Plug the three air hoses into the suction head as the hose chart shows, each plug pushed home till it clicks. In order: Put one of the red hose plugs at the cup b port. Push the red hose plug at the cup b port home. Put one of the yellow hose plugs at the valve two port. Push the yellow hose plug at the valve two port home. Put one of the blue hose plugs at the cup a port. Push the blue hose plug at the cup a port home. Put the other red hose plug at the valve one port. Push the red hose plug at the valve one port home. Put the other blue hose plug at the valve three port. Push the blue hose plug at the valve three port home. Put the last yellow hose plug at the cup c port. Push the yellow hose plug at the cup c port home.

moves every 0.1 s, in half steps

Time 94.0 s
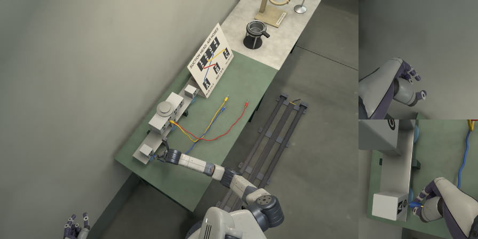C563 R441863369418557495545570555002t514535624i516558626m507545563r490543556l478541551e544840331 L391745274487533593599498515015t515475624i515432625m506456574r490460566l479461560e403793183

R486498504
R488498505
R491498502
hold
hold
hold
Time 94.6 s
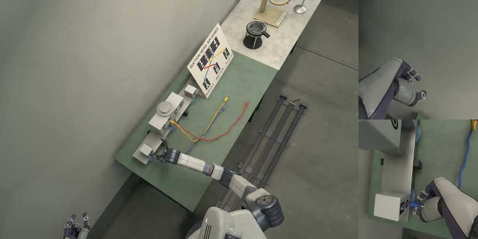C563 R440863370418557495545571555002t514535624i516558626m507545563r490543556l478541551e543840331 L391745274487533593599498515015t515475624i515432625m506456574r490460566l479461560e403793183

R496498499t504519493i504480492
Rt501500500i500499500
R496498499500500500500t500498500i499502500
R498498499t499495500i497503500
R508502494503498503500t500491500i498507499m500500502r500499502l500499501e518504501
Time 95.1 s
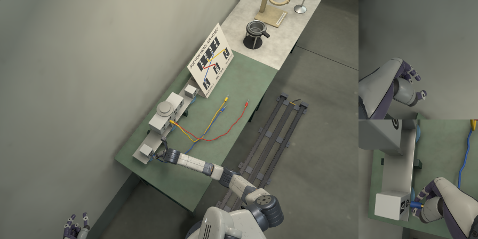C563 R440863369418556495545570555007t514532624i516562627m507545563r490543556l478541551e543840331 L390745274487533593599497515015t515475624i515432625m506456574r490460566l479461560e403793183

R516506488504496507500t500494500i498507498m500497504r500496504l501498505
R520508487506496510500t501497500m500500505r500499505l500499504
R518506486506496508500i499501499m500500504r500499503l501498504
R511504491t501501500i500499500m499501507r500501505l500499504
Ri501498500l501499504
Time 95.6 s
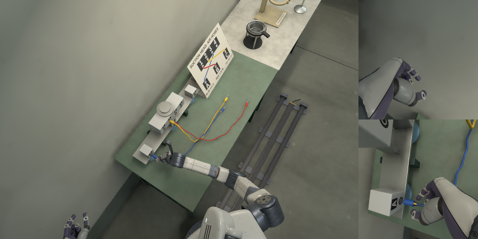C563 R444864366415552495539571559013t515527624i515568625m506544571r490541562l478539557e551843329 L390745274487533593599498515015t515475624i515432625m506456574r490460566l479461560e403793182

Ri500498500m500500505l500501503
Rm500500502r500500502l501500502
Rl500500501
Ri500499500m500500501r500499501
Rr500499501
hold
Rt500501500
Rt500505500i500496500
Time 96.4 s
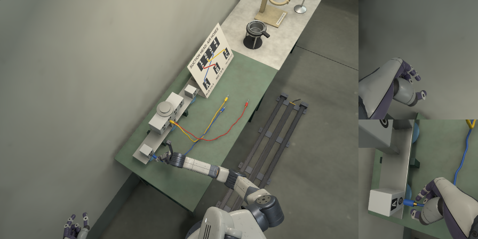C563 R444864366415552495539571559012t515528624i515566625m506543574r490540566l478539560e551843329 L390745274487533593599498515015t515475624i515432625m506456574r490460566l479461560e403792182

R502500499
Rt500504500i500496500
Rt500504500i500495500
Rt500504500
Rt500504500i501495500
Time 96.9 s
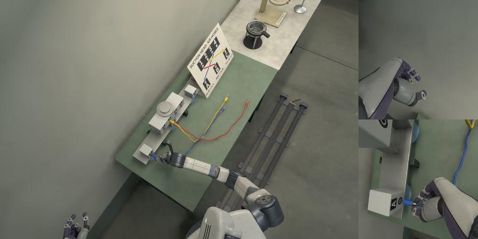C563 R444864366415552495539571559002t515535624i516559626m506544574r490540566l478539560e551843329 L390745274487533593599498515015t515475624i515432625m506456574r490460566l479461560e403792182

Rt500504500i501495500
Rt500504500i500499500
Rt500501500i500498500
Rt501511497i502487496m500500498r500500499l500501499
R498500501t502520492i504478491m500500497r500500497l501500497
R496498501t503526488i505472487m500500497l501501497
R493496504m500500497r500500497
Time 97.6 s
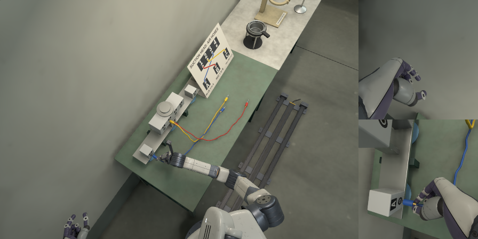C563 R444864366415552495539571559000t515538624i516556626m506544572r490540563l479539557e551843329 L390745274487533593599498515015t515475624i515432625m506456574r490460566l479461560e403792183

R488496507t503525489m500500497r500500497l501501498
R483494508m500500497l500500498
R478492510m500500497r500500497l500500498
R474492511
R469490514m500500497r500501497l500501498
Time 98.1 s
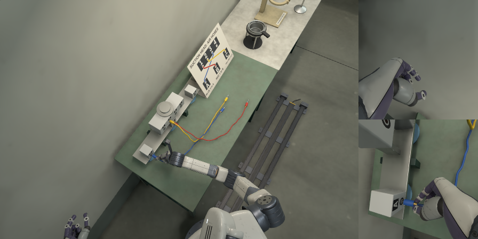C563 R443863367415553494540570559000t514539624i516557626m507544568r490540560l479540554e548842330 L391745274487533594599498515015t515475624i515432625m506456574r490460566l479461560e403792183

R469492514
R471492513
R476490512m500500497r500501498l500501498
hold
R481494507
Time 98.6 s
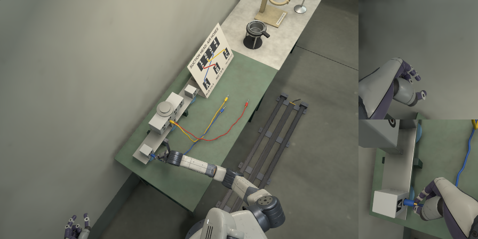C563 R441864368416554494541570558000t513539624i516557626m507544564r490542557l478541552e546841330 L391745274487533594599498515015t515475624i515432625m506456574r490460566l479461560e403792183

R493500504m500501499r499501499
R499502502
R502502499
R502500499
hold
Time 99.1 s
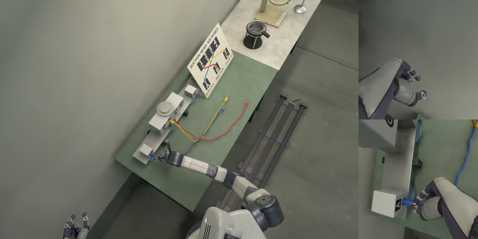C563 R441864368415552495539571559000t515539624i517557626m507545563r490542556l478542551e548842329 L390746274487533593599497515015t515475624i515432625m506456574r490460566l479461560e403792182

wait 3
Rt503524490i504474488r500501500
Rt502514494i502484493m500500502r500499502l500500501
Rt501498499i500500498m500499507r500499504l501499503
R500500500t500488500i499511499r500498508l501498507
Rt500487501i499512500r500499505l500498504
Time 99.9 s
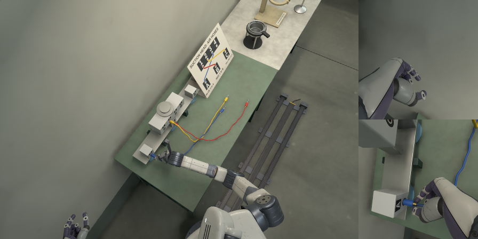C563 R441864368415552495539571559005t515533624i516561625m507544569r490541562l479540556e548842329 L390746274487533593599497515015t515475624i515432625m506456574r490460566l479461560e403792182

Rt500488501i499512501m500500502
Rt500495500i499505500m500500502r500500502l500500502
R500500500t500499500i500501500
R506496500i500499500m499500502r500500502
R524486503m499500502r500500502l501500501e524500511
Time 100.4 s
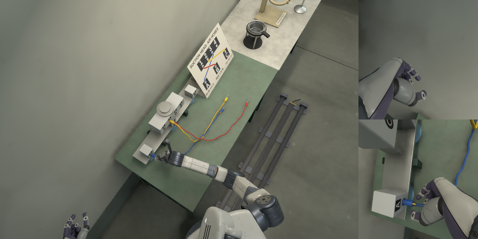C563 R443863368415552495539571559017t515525624i515569625m506544572r490540565l478540559e549842330 L390746274487533593599497515015t515475624i515432625m506456574r490460566l479461560e403792182

R543474504i500499500
R559462506502500499500m500500502
R571454507505504497500l500500501
R582448511508508494500
R587442514511510491500e554490523
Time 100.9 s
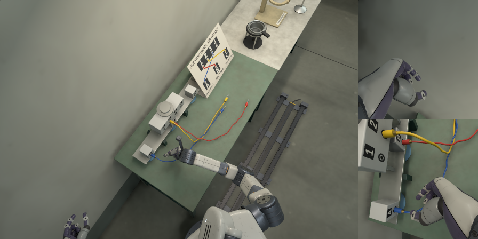C563 R461851370416555501544566561016t515525624i515569625m506544574r490540566l479539560e561843333 L390745274487533593599498515015t515475624i515432625m506456574r490460566l479461560e403793183

R586438518512510489500
R588436521513512489500
R587438523514512487500
R585438524514512487500e540474528
R586438526514514487500e541470530
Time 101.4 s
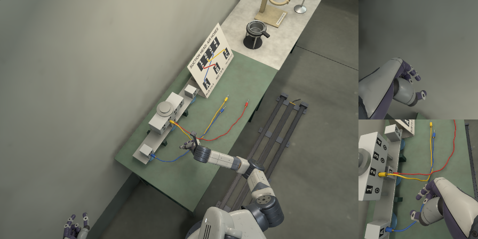C563 R486834377424562517557552563016t515525624i515569625m506544574r490540566l479539560e574838340 L390745274487533594599497515015t515475624i515432625m506456574r490460566l479461560e403793183

R588444527516514486500e543472525
R590450526516514486500e548472522
R592454526516516486500e553470517
R594460527516516486500e559472511
R598464528516514486500e567470504
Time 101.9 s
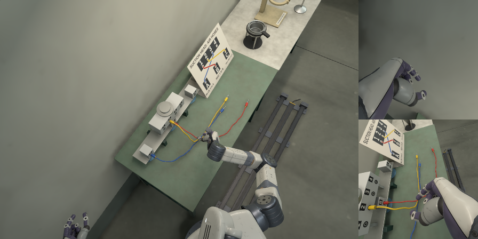C563 R512822385436567537572534561016t515525624i515569625m506544574r490540566l479539560e588830345 L390745274487533593599498515015t515475624i515432625m506456574r490460566l479461560e403792183

R600470530515514485500e575470500
R600472530516514488500e577468493
R600474528516514488500e579468487
R598474528514514487500e580464483
R598474528514514487500e581458477
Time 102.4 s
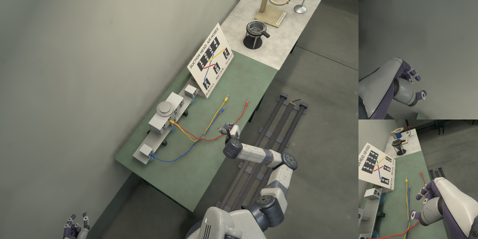C563 R540814393450568554582517554016t515525624i515569625m506544574r490540566l479539560e610821342 L390745274487533593599497515015t515475624i515432625m506456574r490460566l479461560e403793183

R598474528514514487500e581454471
R594476527513512489500e578452466
R586476526511510491500e574450465
R576480524510508493500e562448465
R565484518508508494500e555450468
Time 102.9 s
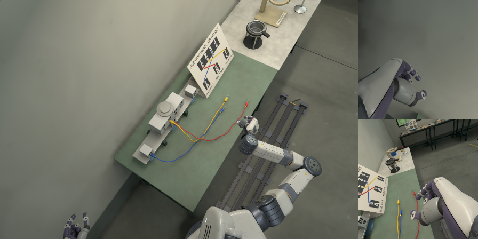C563 R564808401462565566588504547016t515525624i515569625m506544574r490540566l479539560e630808333 L390745274487533593599498515015t515475624i515432625m506456574r490460566l479461560e403793183

R554486515506506493500
R538490511504504495500
R519494505502502499500
hold
hold
hold
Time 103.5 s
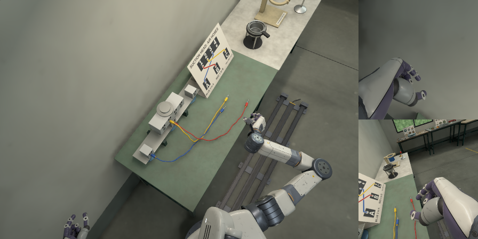C563 R571806403465564568589500545016t515525624i515569625m506544574r490540566l479539560e637800328 L390745274487533593599497515015t515475624i515432625m506456574r490460566l479461560e403793183

B501499501
B502496503
B504492506
R501502502 B507488510
B509484513
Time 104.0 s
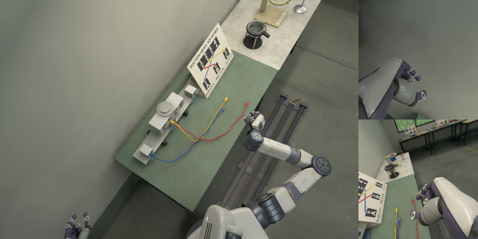C563 R570806406464564568588500547016t515525624i515569625m506544574r490540566l479539560e638801333 L392745274485533593599497516015t515475624i515432625m506456574r490460566l479461560e406793183

B511480515
B513477518
B515473521
B516469524
B517465526
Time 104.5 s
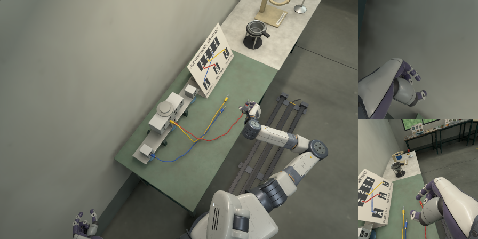C563 R566806421459564565585500553016t515525624i515569625m506544574r490540566l479539560e639801354 L398746277479533592597497524015t515475624i515432625m506456574r490460566l479461560e419793187

B517461528
B518457531
B520453533
B520450535
B519447536
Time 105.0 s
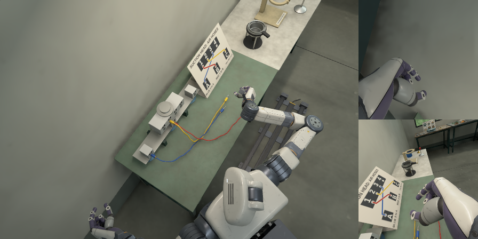C563 R561806446452564560578500563016t515525624i515569625m506544574r490540566l479539560e641801387 L411745283468533589594498535015t515475624i515432625m506456574r490460566l479461560e443793195

B519442538
B517440539
B516436541
B515434542
B514431544
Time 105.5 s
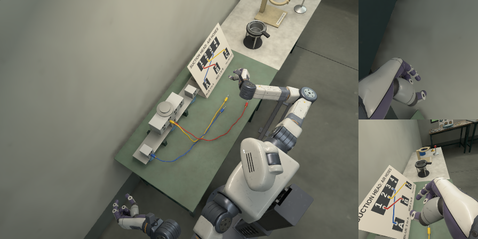C563 R555806474443564552567500574016t515525624i515569625m506544574r490540566l479539560e643801429 L432745290455533583587498549015t515475624i515432625m506456574r490460566l479461560e476793209

B512429545
B509428545
B507427545
B505425545
B501425545
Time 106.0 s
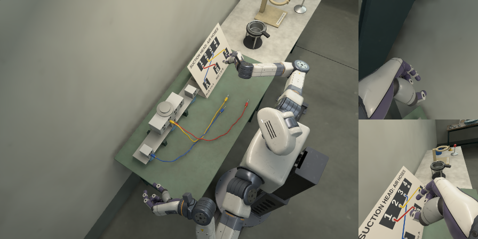C563 R548806502435564541554500584016t515525624i515569625m506544574r490540566l479539560e643801473 L459746300441533574577497563015t515475624i515432625m506456574r490460566l479461560e517793228

B499427545
B497427545
B494428544
B492430544
B490432543
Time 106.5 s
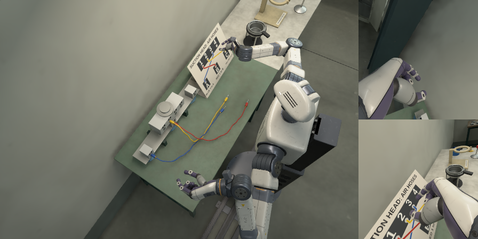C563 R544806526429564529539500592016t515525624i515569625m506544574r490540566l479539560e642801513 L490745311429533563566498575015t515475624i515432625m506456574r490460566l479461560e559793250

B488435541
B486439540
B485442538
B485444537
B484448535
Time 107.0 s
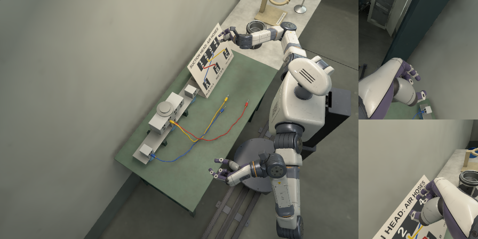C563 R541806542426564518524500597016t515525624i515569625m506544574r490540566l479539560e640801544 L520745322421533551553498584015t515475624i515432625m506456574r490460566l479461560e598793271

B483452534
B483457531
B484460529
B485464526
B485469523
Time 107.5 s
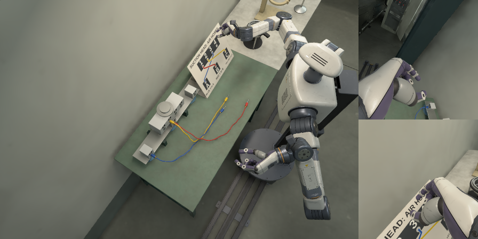C563 R539806551424564510513500599016t515525624i515569625m506544574r490540566l479539560e638801565 L545745330415533542543498590015t515475624i515432625m506456574r490460566l479461560e628793289

B486472521
B488476519
B490480516
B491484513
B493487510
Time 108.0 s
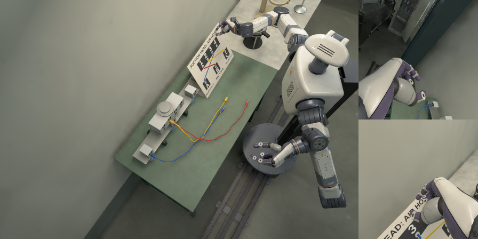C563 R539806555423564504506500600016t515525624i515569625m506544574r490540566l479539560e636801575 L559745335413533536537498593015t515475624i515432625m506456574r490460566l479461560e645793299

B495491507
B497495504
hold
hold
hold
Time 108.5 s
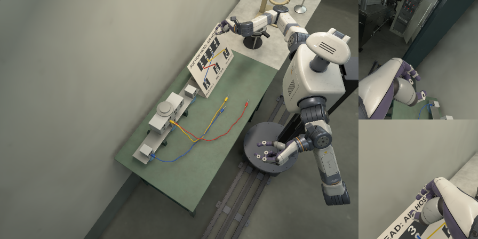C563 R539806556423564503505500600016t515525624i515569625m506544574r490540566l479539560e636801578 L562745336412533534536498593015t515475624i515432625m506456574r490460566l479461560e648793302

hold
hold
hold
hold
hold
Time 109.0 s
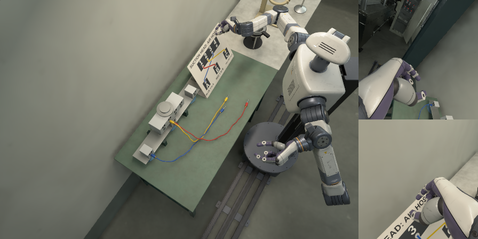C563 R539806556423564503505500600016t515525624i515569625m506544574r490540566l479539560e636801578 L562745336412533535536498593015t515475624i515432625m506456574r490460566l479461560e648793302

hold
L500502500
L496504499
L492508500499502498500
L488514499499502496500
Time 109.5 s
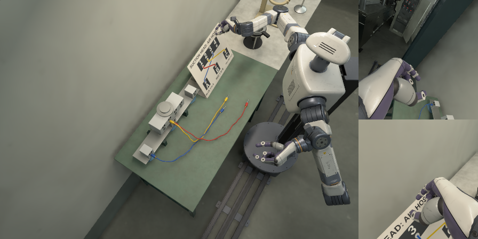C563 R539806556423564503505500600016t515525624i515569625m506544574r490540566l479539560e636801578 L561747336413534535537498593015t515475624i515432625m506456574r490460566l479461560e648793302

L486520498499502496500e495508503
L484522498499504496500e495514503
L480526498500504494500e498512501
L475532499500504494500e497514503
L473538501498506493500e495518505
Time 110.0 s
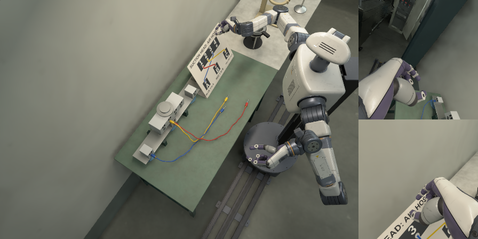C563 R539806556423564503505500600016t515525624i515569625m506544574r490540566l479539560e636800578 L555755336416539538540496592015t515475624i515432625m506456574r490460566l479461560e647796302

L472542503498508491500e497520503
L470548504498508491500e496518505
L467552507498508491500e496522505
L466558511498510491500e492524508
L467562515497512489500e492524506
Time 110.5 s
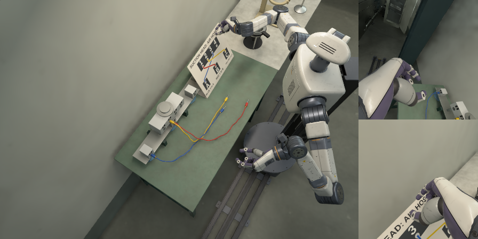C563 R539806556423564503505500600016t515525624i515569625m506544574r490540566l479539560e636800578 L547769338424547544547494588015t515475624i515432625m506456574r490460566l479461560e646802304

L465568519497514489500e492526508
L466572526499514489500e492528508
L466576532496516491500e489530509
L466580538496518491500e488530511
L469580543496520491500e486530513
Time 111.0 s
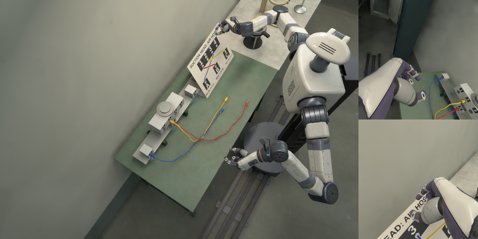C563 R539806556423564503505500600016t515525624i515569625m506544574r490540566l479539560e636801578 L538790347437555554560491580015t515475624i515432625m506456574r490460566l479461560e643809306

L473584553496522491500e484532514
L477586560496522491500e481532515
L481584567496524491500e481530515
L485582575496526493500e481530515
L492584581495528495500e481528517
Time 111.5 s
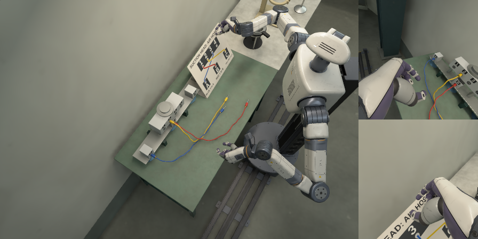C563 R539806556423564503505500600016t515525624i515569625m506544574r490540566l479539560e636801578 L533814366455562564576489564015t515475624i515432625m506456574r490460566l479461560e638817310

L496582586495530495500e479530517
L503578592495530496500
L510576596495532496500
L518572599495534496500e476522518
L524568600496534499500e476520518
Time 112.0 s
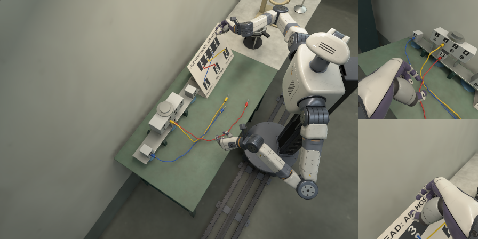C563 R539806556423564503505500600016t515525624i515569625m506544574r490540566l479539560e636801578 L536835392478567571591488539015t515475624i515432625m506456574r490460566l479461560e631825316

L530564600496532501500e476520518
L537560598496532501500e476520518
L542556595495534503500e476518518
L545550590497534503500e477516516
L551546585497532503500e477512516
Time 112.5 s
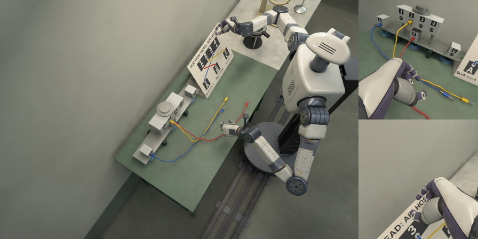C563 R539806556423564503505500600016t515525624i515569625m506544574r490540566l479539560e636801578 L548851418499569572599492509015t515475624i515432625m506456574r490460566l479461560e625831321

L554542580497532503500e477510516
L554536573497530503500e477510514
L554532565499528504500e479510515
L555530561499528504500e482508514
L552528552499526504500e482506512
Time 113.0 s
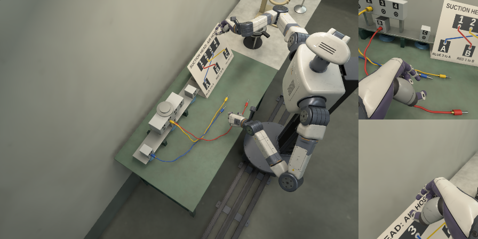C563 R539806556423564503505500600016t515525624i515569625m506544574r490540566l479539560e636801578 L564860437516571568598495482015t515475624i515432625m506456574r490460566l479461560e619834325

L550524545499522504500e483504510
L547522540499520504500e483504510
L543518533499520504500e485502508
L538514527499516504500e490502507
L533512522499514504500e490502506
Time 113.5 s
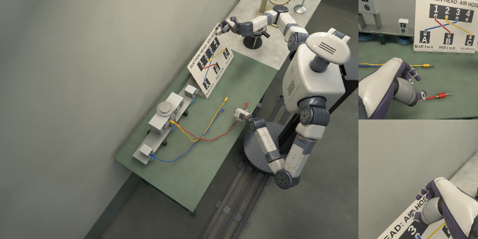C563 R539806556423564503505500600016t515525624i515569625m506544574r490540566l479539560e636801578 L576865446525573564594499465015t515475624i515432625m506456574r490460566l479461560e615835328

L527510516499512502500e491502504
L520506512500508500500e493502502
L512504508500504500500e495500503
L505502504
L502500501500502500500
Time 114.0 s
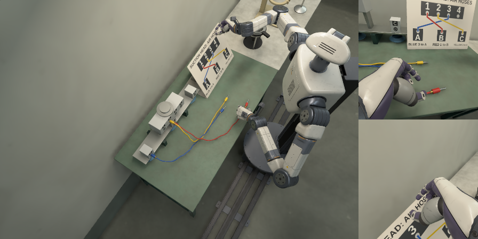C563 R539806556423564503505500600016t515525624i515569625m506544574r490540566l479539560e636801578 L580867449528573562592500460015t515475624i515432625m506456574r490460566l479461560e613835329

hold
hold
L505514512500498500500
L512528524
L517536534500498500500
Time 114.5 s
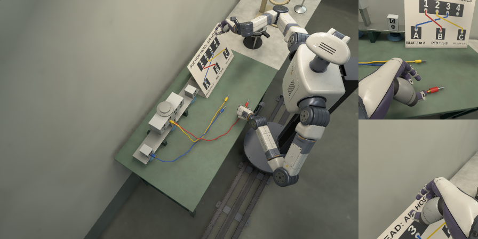C563 R539806556423564503505500600016t515525624i515569625m506544574r490540566l479539560e636801578 L581871452527573562592500460015t515475624i515432625m506456574r490460566l479461560e615838332

L518542538500496500500
L517544536
L515540533
L513534527499498502500
L510530522
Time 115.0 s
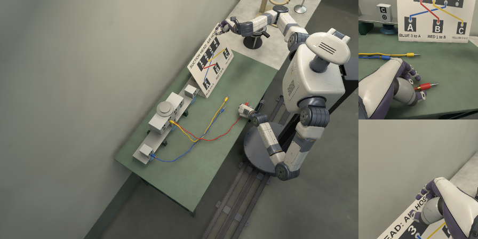C563 R539806556423564503505500600016t515525624i515569625m506544574r490540566l479539560e636801578 L586882461526573563593500462015t515475624i515432625m506456574r490460566l479461560e621847341

L506522516
L505516512
L502508507
hold
hold
L500504500t499495500i500504500
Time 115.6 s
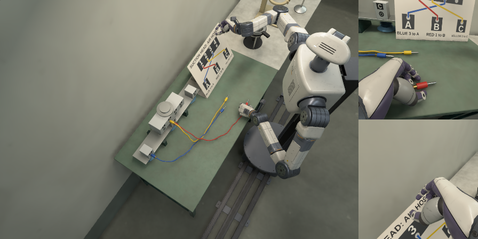C563 R539806556423564503505500600016t515525624i515569625m506544574r490540566l479539560e636801578 L586884463526573563593500462015t516474624i515432625m506456574r490460566l479461560e623849344

hold
L501506498t499495500i500505500
Lt499495500i500505500
Lt498495500i500505500
Lt498495500i500506500
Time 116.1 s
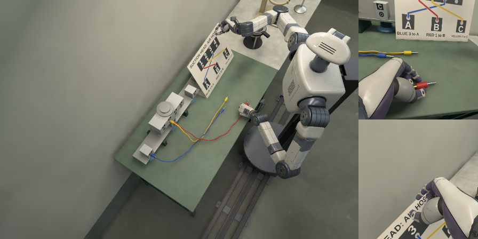C563 R539806556423564503505500600016t515525624i515569625m506544574r490540566l479539560e636801578 L586884463525573563593501462006t517468625i516438626m506456574r490460566l479461560e623849344

Lt498495500i500507500
Lt498494499i500507499
Lt499493497i501508497
L501506498t501481493i504519492m500500497r500500497l500500498
L501498498t502471487i505528486l501500497
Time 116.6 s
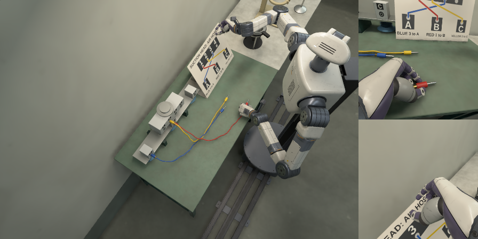C563 R539806556423564503505500600016t515525624i515569625m506544574r490540566l479539560e636801578 L587884463525573563593500462002t517466624i517441626m506456573r490460565l479461559e623849344

L499486498t502468485i505530485m500500497r500500497
L497470497t502472488i503526488m500500497r500500497l501499497
L497462495t503480493i501519493m500500497r500500497
L499474498t504486495i501514495m500500497l500500498
Lt505486495i502514495m500500497r500500497l500500498
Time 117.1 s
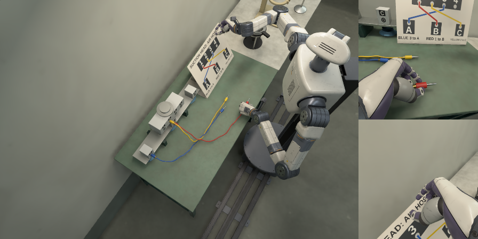C563 R539806556423564503505500600016t515525624i515569625m506544574r490540566l479539560e636801578 L586878463525574563593500462002t515466624i516441626m506456568r490460561l479460555e621848343

Lm500500497l500500498
L500500500t503485495m500500497r500499497l500499498
hold
Lm500500497r500499498l500499498
L499496498
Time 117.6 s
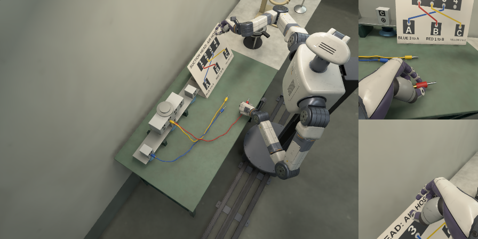C563 R539806556423564503505500600016t515525624i515569625m506544574r490540566l479539560e636801578 L586878463526573563593500462002t516466624i516441626m507456564r490459557l478459552e621848343

L486480490500496500500
L472458480500492500500m500499499r499499499l500499499e482486484
L462440473501488498500
L455430467501484498500
L447422466500478500500
